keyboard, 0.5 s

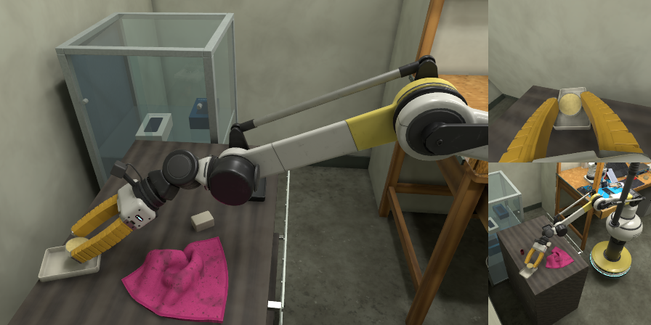R -343 545 501, -83 45 -31, -35 0 94, 45. Camera 594, -1 58 82, 100 2 0

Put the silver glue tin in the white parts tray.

> f16 x3
